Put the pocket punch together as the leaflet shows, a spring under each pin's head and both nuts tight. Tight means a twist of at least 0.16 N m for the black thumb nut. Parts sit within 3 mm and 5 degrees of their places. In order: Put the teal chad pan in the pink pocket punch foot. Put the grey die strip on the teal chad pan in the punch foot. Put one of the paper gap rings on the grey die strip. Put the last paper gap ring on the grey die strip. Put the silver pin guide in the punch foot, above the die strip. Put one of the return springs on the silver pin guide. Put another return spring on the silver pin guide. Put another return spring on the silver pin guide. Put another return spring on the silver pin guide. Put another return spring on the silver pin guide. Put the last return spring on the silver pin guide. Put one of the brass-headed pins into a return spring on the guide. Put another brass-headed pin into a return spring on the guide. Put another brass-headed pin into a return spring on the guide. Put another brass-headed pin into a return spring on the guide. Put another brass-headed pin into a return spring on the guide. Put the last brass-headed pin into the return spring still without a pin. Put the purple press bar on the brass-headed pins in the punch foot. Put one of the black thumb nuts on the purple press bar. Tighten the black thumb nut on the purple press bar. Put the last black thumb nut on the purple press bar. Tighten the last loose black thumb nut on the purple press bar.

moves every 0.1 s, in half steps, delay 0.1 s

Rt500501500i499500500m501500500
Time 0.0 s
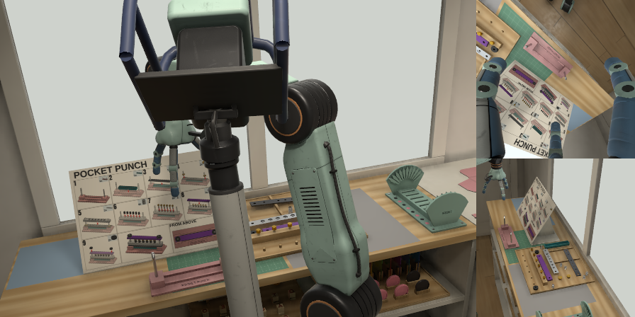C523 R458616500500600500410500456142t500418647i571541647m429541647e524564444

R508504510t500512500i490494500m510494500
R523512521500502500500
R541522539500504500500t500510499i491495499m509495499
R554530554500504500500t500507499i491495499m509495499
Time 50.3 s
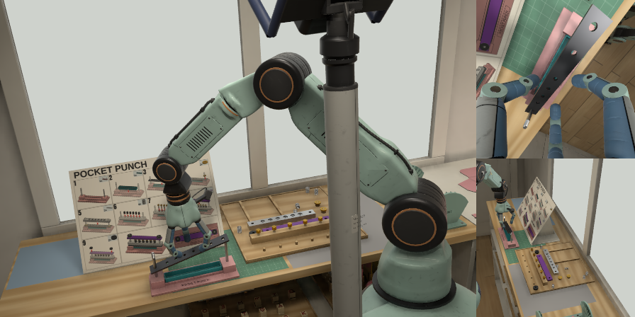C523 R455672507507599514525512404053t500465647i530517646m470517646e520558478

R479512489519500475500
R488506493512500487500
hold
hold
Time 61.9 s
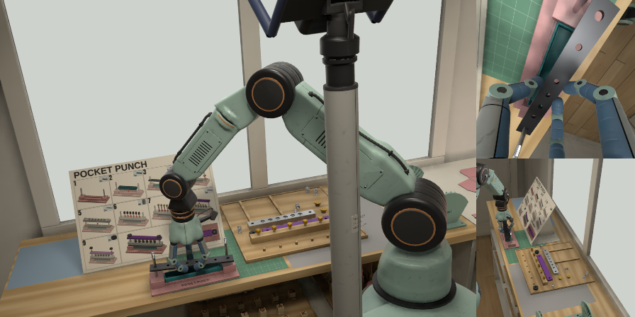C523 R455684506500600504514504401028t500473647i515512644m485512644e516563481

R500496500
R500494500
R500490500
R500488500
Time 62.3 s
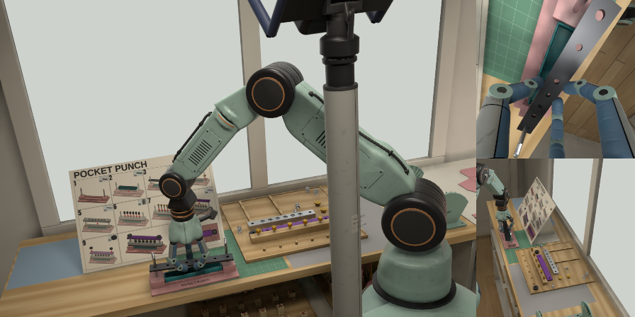C523 R455684506500600504514504401028t500473647i515512643m485512644e516563481

R500488500
R500488500
hold
hold
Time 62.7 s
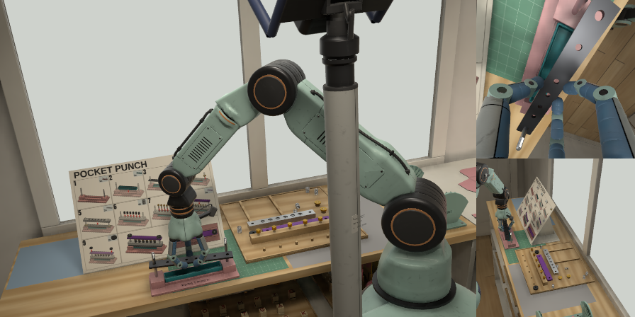C523 R455681506500600504515504401028t500473647i515512643m485512644e517562480

hold
R500496500
R501492498501500503500
R501486498
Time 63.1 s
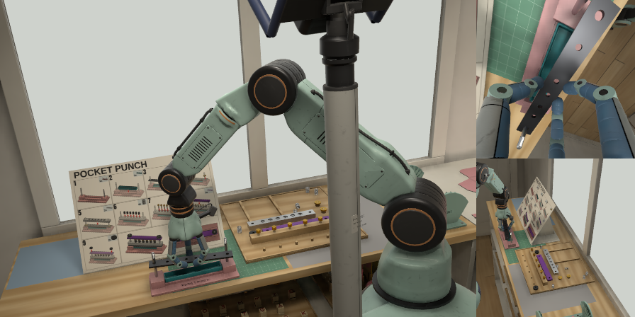C523 R455681506500600504514504401028t500473647i515512643m485512644e517562480

R500478500
R500476500
R500474500
R500472500
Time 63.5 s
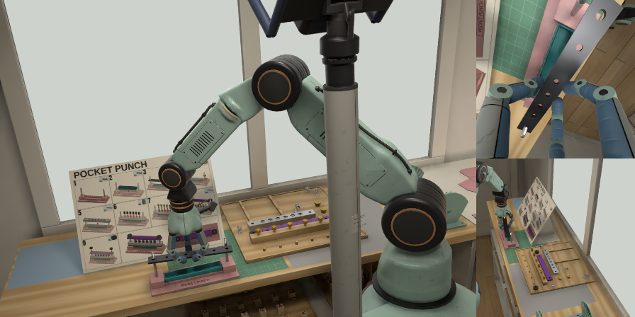C523 R455677506499600505514505401027t500473647i515512643m485512644e519559479

R500470500
R500472500501500498500
R500474500502500496500
R498478504502498496500
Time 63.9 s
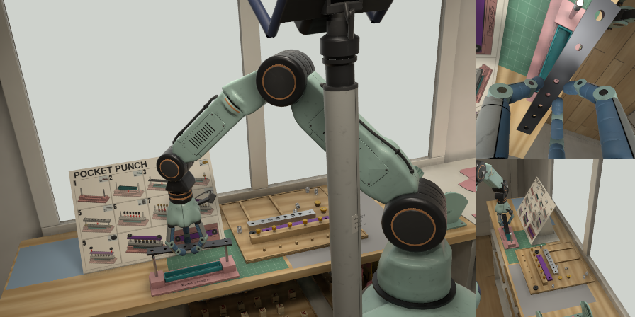C523 R455670506500600505515505401027t500473647i515512643m485512644e521557478

R499484508501490498500
R499492513500486500500
R498496514500486500500
R498498510500490500500
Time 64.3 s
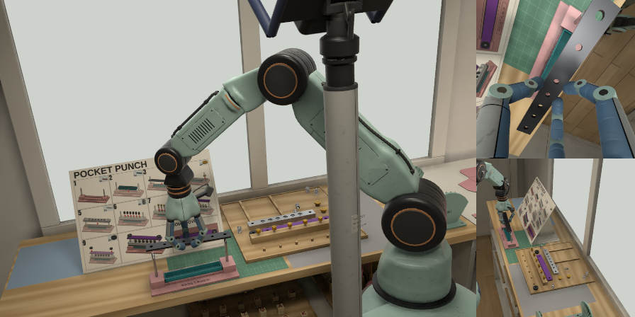C523 R455668508501600506522505403027t500473647i515512643m485512644e522556478

hold
hold
hold
R501502498
R503506499501498498500
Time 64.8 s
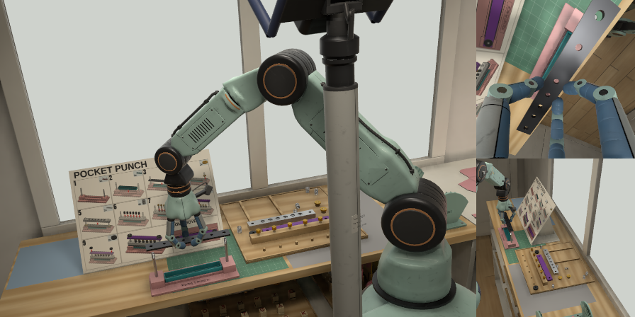C523 R455668508500600506525505403027t500473647i515512643m485512644e522556479

R503510499
R501510498
R501506498
hold
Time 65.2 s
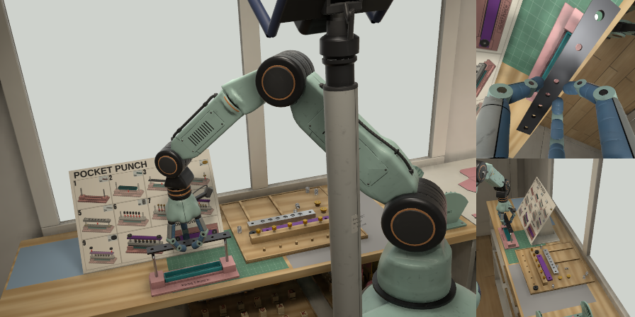C523 R455670508501600506526505404027t500473647i515512643m485512644e521557479

hold
R499498502
R499500502
R499502502500502500500
R499502502
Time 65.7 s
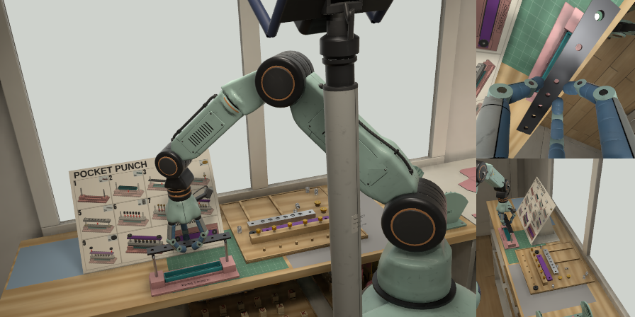C523 R455670508501600506526505404027t500473647i515512643m485512644e521557479

hold
hold
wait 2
R500500500500498500500
R500502500
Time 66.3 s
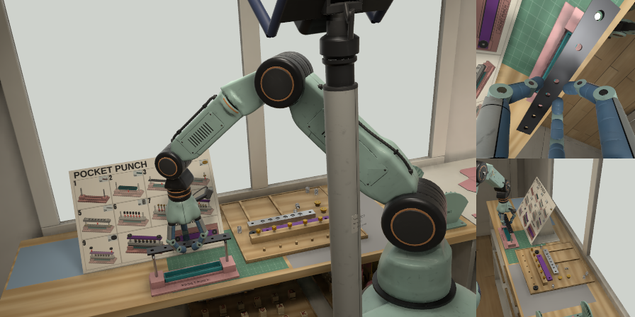C523 R455671509501600506525505403027t500473647i515512643m485512644e520558480

R502504501
R502506501
R500506500
R500504500
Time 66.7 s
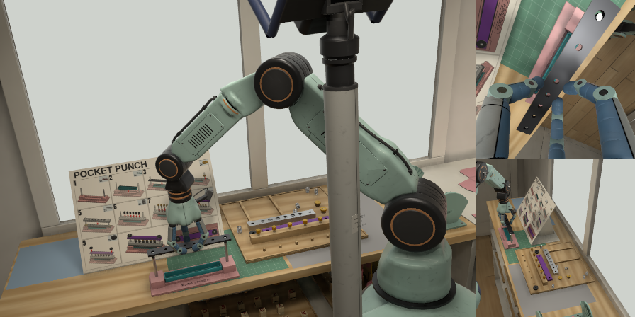C523 R455672509501600506526505404027t500473647i515512643m485512644e520558480

hold
hold
hold
R500516500
R498546499
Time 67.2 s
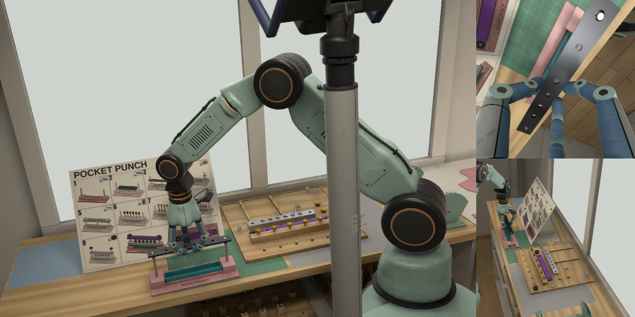C523 R455673509501600506526505404027t500473647i515512643m485512644e520558480

R500560500
R500556500
R500542500
R500530500
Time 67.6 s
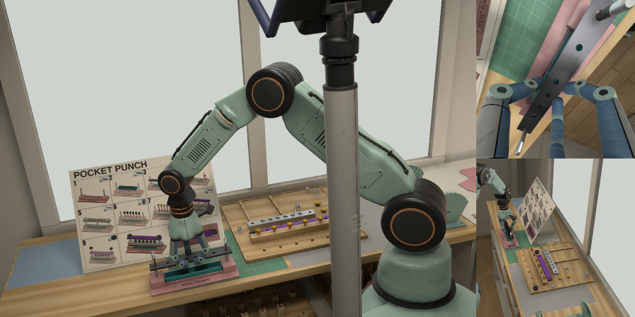C523 R455684509502600506526505404027t500473647i514512643m486512644e515564482

R500520500
R500514500
R500508500
hold
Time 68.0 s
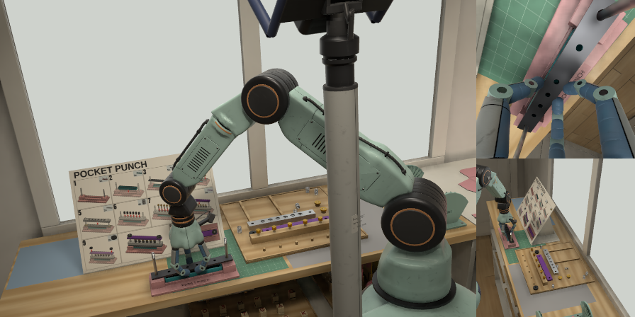C523 R455689509501600506526505404027t500473647i514512643m486512643e513567483

hold
R500500500
hold
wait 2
R500498500
